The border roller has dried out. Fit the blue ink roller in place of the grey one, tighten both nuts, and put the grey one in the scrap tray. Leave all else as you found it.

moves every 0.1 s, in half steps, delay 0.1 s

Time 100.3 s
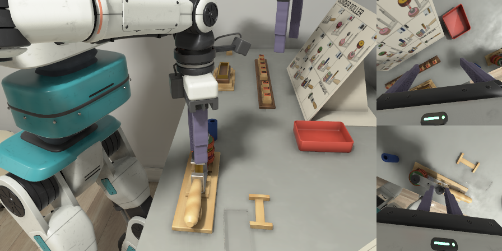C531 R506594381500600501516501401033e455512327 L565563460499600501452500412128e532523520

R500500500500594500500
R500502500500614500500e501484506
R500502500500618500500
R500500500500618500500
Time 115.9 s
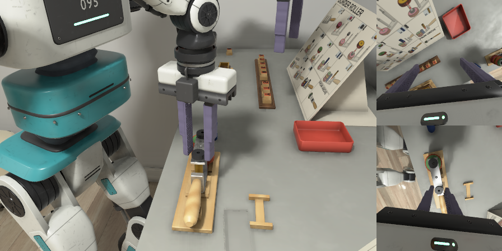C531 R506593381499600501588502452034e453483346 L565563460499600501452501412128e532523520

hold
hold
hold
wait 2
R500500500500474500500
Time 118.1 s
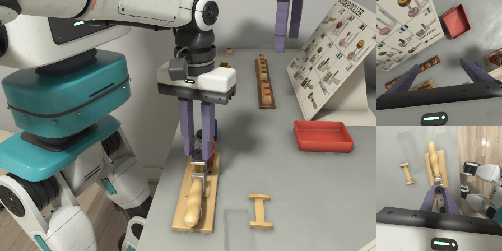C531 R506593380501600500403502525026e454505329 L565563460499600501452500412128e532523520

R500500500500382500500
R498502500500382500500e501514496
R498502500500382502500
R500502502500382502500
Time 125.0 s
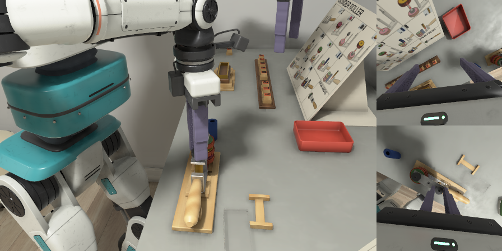C531 R506592381500600501523501403026e454513326 L565563460499600501452501412128e532523520

hold
hold
hold
R502482502500508500500
R506466501500522500500
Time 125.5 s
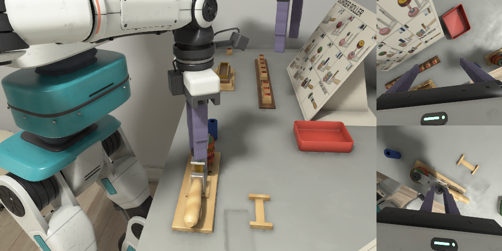C531 R506590381500600501521501402026e454512326 L565563460499600501452501412128e532523520

R515470504500554500500
R523482507500586502500
R529488509500606500500e517478526
R533490510500614500500e518476528
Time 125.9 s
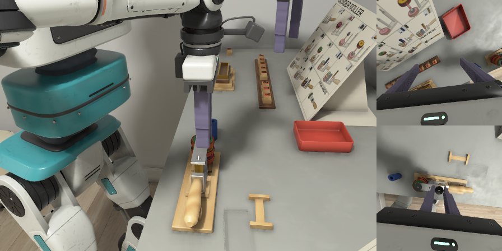C531 R510586381500600501474501404026e456510329 L565563460499600501452501412128e532523520

R537496510500616498500e520484530
R541506509500616498500e522490532
R545512507500616500500e524494533
R545514505500616500500
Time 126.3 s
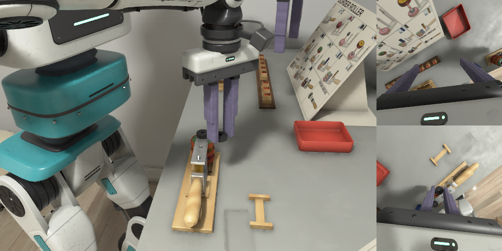C531 R520586383500600500405500470026e462505338 L565562460499600501452501412128e532523520

R537526506500616498500
R531538506500616498500
R527540507500612498500
R525540507500602498500e517506526
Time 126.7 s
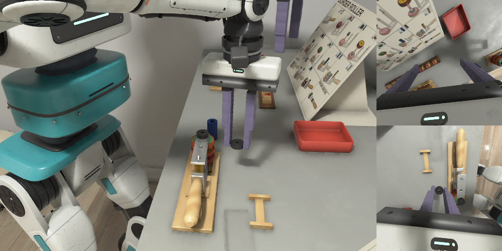C531 R526593385500600499416501554026e467508344 L565563460499600501452501412128e532523520

R519544506500576498500
R511550505500548498500
R504554501500524498500
R502552500500508500500
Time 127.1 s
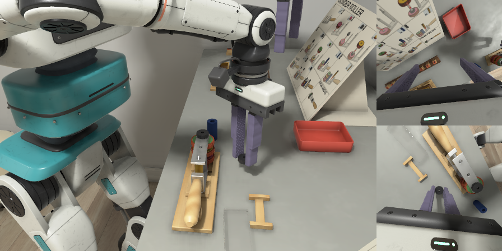C531 R529604386501600499444501583026e470511347 L565563460499600501452501412128e532523520

R502548500
R500542500
R500524500
hold
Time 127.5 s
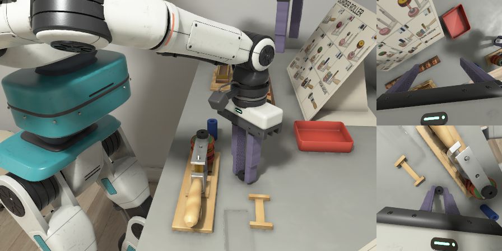C531 R529612386500600499445501583026e471516348 L565563460499600501452501412128e532523520

hold
R500500500500500500516
hold
hold
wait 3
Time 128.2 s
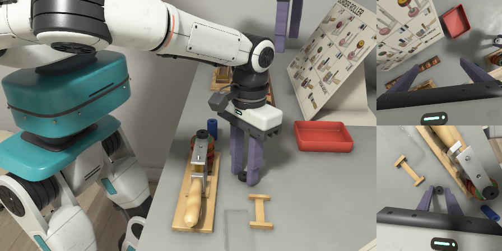C531 R529612386500600499445501583042e471516348 L565563460499600501452500412128e532523520

R500496500
R500478500
R500454502
R500430502
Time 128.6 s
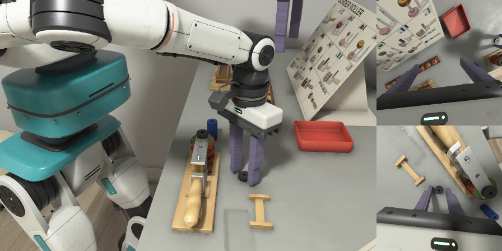C531 R529610386500600499445501583042e471515347 L565563460499600501452500412128e532523520

R498416502500502500503
R497410504500510500500
R491416507500526500500
R479446513500558500495e483450506
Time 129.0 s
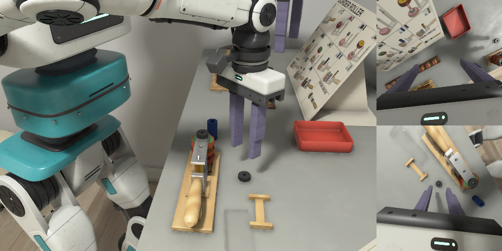C531 R529591387501600499450502586045e467504347 L565563460499600501452500412128e532523520

R468478520500590502500
R464492522500606502500
R466496522500608500505
R466496522500608500500
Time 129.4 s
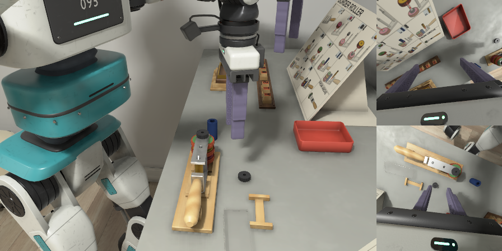C531 R522585391500600499515501599040e464494349 L565563460499600501452500412128e532523520

R465496524500610500500e483454524
R465496524500610500500e482450530
R465496524500608500500e480452533
R464496521500602500500e480456533
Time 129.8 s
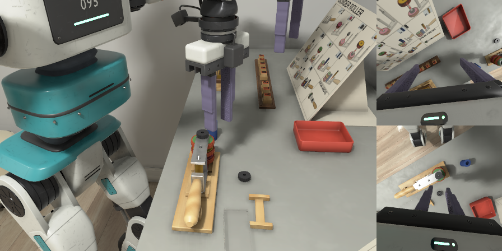C531 R514584397500600499583501555040e460484355 L565562460499600501452500412128e532523520

R468498518500590502500e482462532
R478506515502564502500
R487516510500536500500
R494512503500516500500
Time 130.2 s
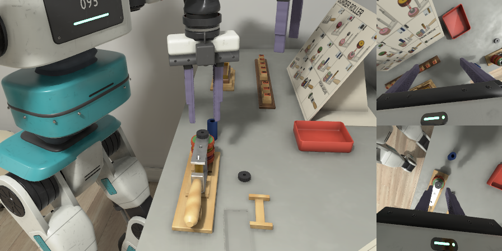C531 R509585400499600500600501503040e457478360 L565562460499600501452500412128e532523520

hold
hold
R500506500500520500500
R500512502500538500500
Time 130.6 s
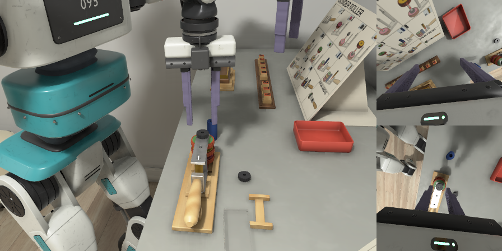C531 R508586401499600500600501494040e457478362 L565563460499600501452501412128e532523520

R498518502500544500500
R498522500500540500500
R500528498500524500500
R502530500500510500482
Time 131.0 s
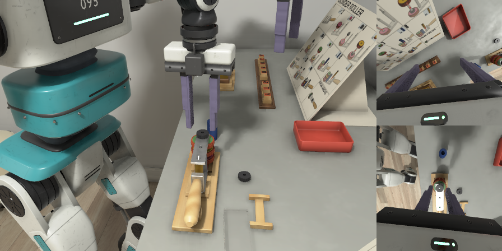C531 R508590401499600500594501466040e458477365 L565563460499600501452501412128e532523520

R502520500500502500500
hold
hold
hold
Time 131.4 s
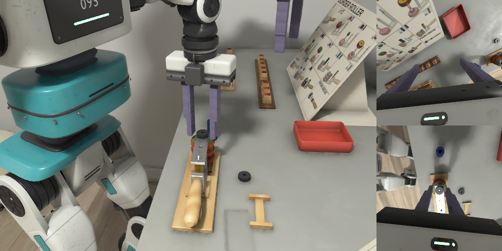C531 R509594401499600500593501462040e460479366 L565563460499600501452501412128e532523520

hold
hold
hold
R500500502500450500500
R500500502500402500500
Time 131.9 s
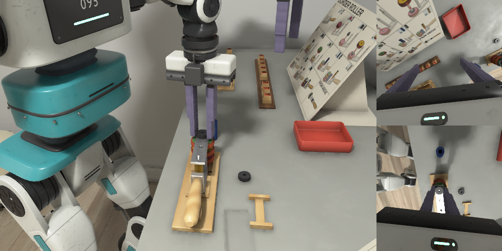C531 R508594401499600500597501477025e460480365 L565563460499600501452500412128e532523520

R500500502500386500500
R500500500502384500500
R500500500502384502500
R500500500500384502500
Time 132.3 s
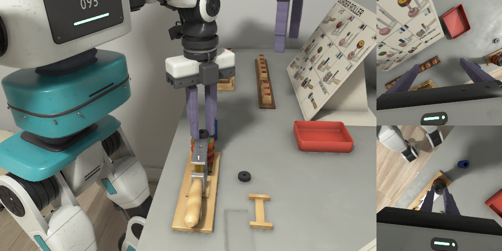C531 R508594401499600499586501551025e461485358 L565563460499600501452500412128e532523520

R498500500500384500500
R498500500502384500500
R500500500500384500500
R500500500500384502500
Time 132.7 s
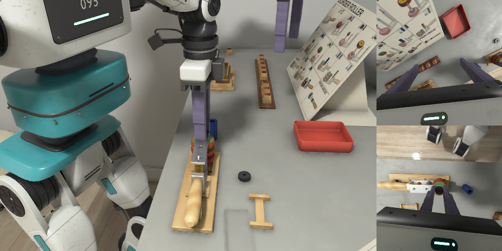C531 R508594400500600498505502600025e463494349 L565563460499600501452500412128e532523520

R500500500500384502500e504526481
R500500502500384500500
R500500502502384500500
R500500502502384500500
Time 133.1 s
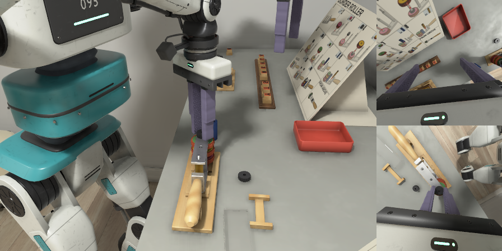C531 R508594400501600499433502575025e464498346 L565563460499600501452500412128e532523520

R500500502500384500500e503522490
R500500502500384500500
R500500502500384502500
R500500502500384502500
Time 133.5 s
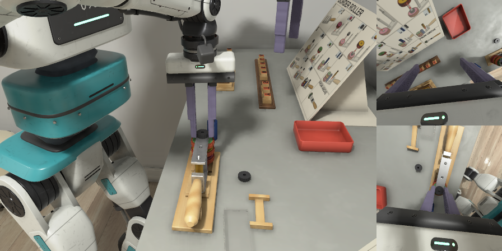C531 R509594400502600500400502496025e465504343 L565563460499600501452501412128e532523520

R500500500500384500500e503518494
R500500500500384500500
R500500502500384500500
R500498502500384502500
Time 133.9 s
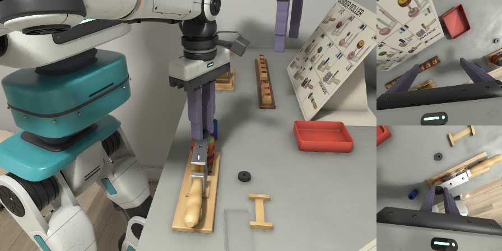C531 R509594400501600501449502414025e465510340 L565562460499600501452501412128e532523520

R500500502500384500500e502512498
R500500502500392500514
R500500502500434500508
R500500502500478500500
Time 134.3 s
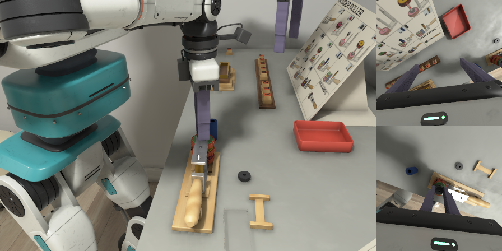C531 R509594400500600502516502401025e466512340 L565563460499600501452501412128e532523520

R500500502500496500500
R498500500500508500500
R500500498500550500500
R500500498500594500500
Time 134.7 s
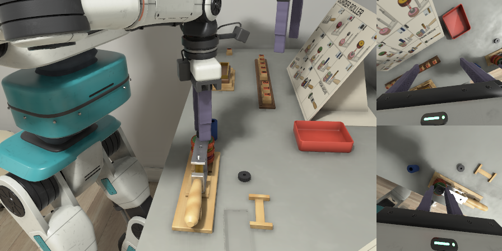C531 R509594400500600502504502400033e466512340 L565563460499600501452501412128e532523520

R500500500500614500500
R500500500500618500500e499478508
R500500500500618500500
R500500500500618500500
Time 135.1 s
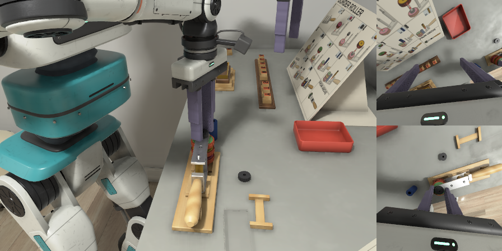C531 R509594400501600501426502433033e465508341 L565562460499600501452500412128e532523520

R500500500500618500500e497478508
R500500500500618500500
R500500500500618500500
R500500500500618500500e497476510
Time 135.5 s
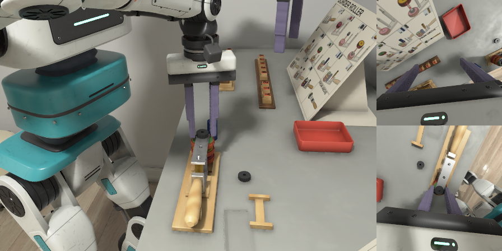C531 R509594400501600499401501516033e465504343 L565563460499600501452501412128e532523520

R500500500502618500500
R500500500502616500500
R500500500500616500500e494470515
R500498500500618500500
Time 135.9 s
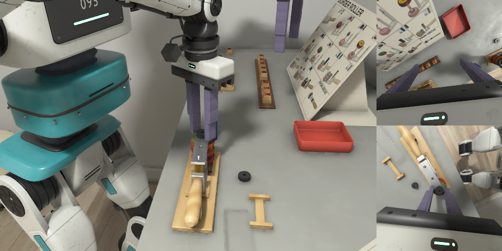C531 R508594400501600499441501581033e464500345 L565563460499600501452501412128e532523520

R500498500500618500500
R498500500500618500500
R498502500500618500500e495468527
R500500502500616500500
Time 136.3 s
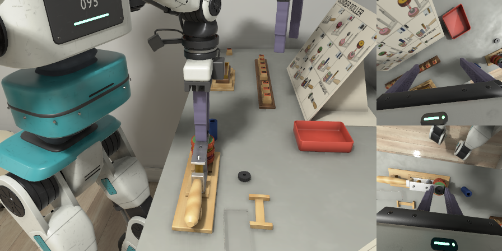C531 R508594400500600499538501593033e463492350 L565563460499600501452501412128e532523520

R500498500500616500500
R500498500500618500500
R500500500500618500500
R502500500500618500500
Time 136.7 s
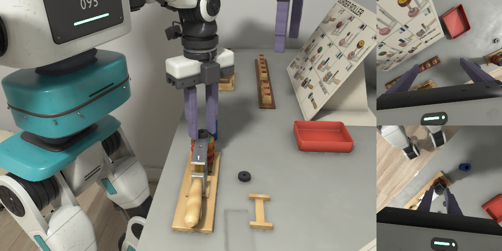C531 R508594401499600500596501528033e461485357 L565563460499600501452501412128e532523520

R500500500500618502500e492468547
R500498500500608500488
R500498500500566500500
R500500500500524500500
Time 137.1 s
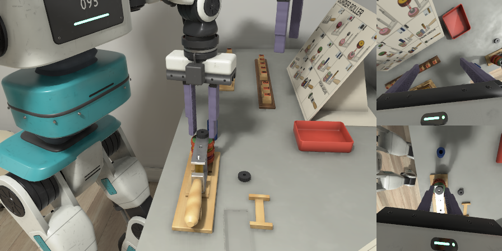C531 R509594401499600501590501457033e459479366 L565563460499600501452500412128e532523520

hold
R500500500
hold
R500500500500490500500
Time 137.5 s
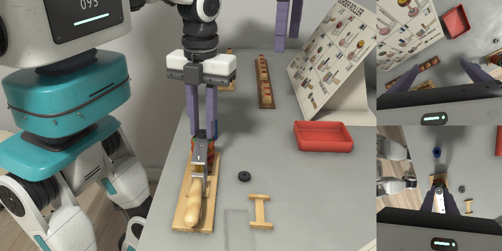C531 R509594401499600501589501455026e460479366 L565563460499600501452500412128e532523520

R500500500500450502500
R500500500500406502500
R500500500500386500500
R500500500500382500500
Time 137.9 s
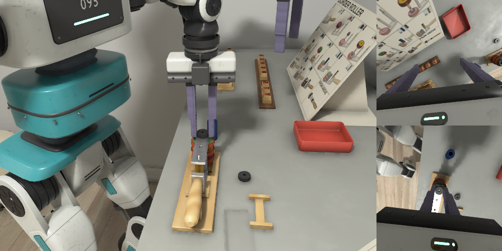C531 R509594401499600499599501513026e461483360 L565563460499600501452500412128e532523520

R498500500500382500500
R500500502502384500500
R500500502502384500500
R500500502500382500500
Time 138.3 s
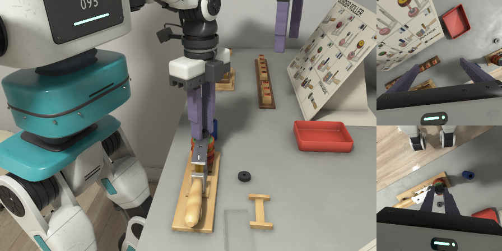C531 R508594401500600498552502585026e463491352 L565563460499600501452500412128e532523520

R500500502500382500500
R500500502502382502500
R500500502502382502500e504528479
R500500502500382500500
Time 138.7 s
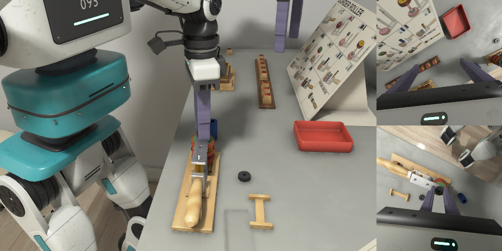C531 R508594400500600499466501594026e464497346 L565563460499600501452501412128e532523520

R498500502500382500500
R500500500502382500500
R500500502502382500500
R498500502500382500500e503520492
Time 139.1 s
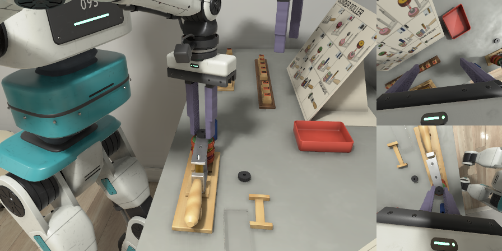C531 R508594400502600500405502532026e465504343 L565563460499600501452501412128e532523520

R500500502500382500500
R500500502500382502500
R500500502500384502500
R500500502500384500500e501516494
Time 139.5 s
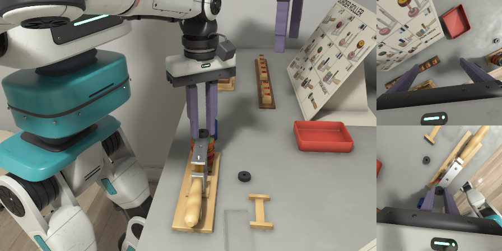C531 R509594400501600501416501446025e465508341 L565563460499600501452501412128e532523520

R498500502500382500500
R500500502500382500500
R500500502500382502500
R498500500500390502500e502510498
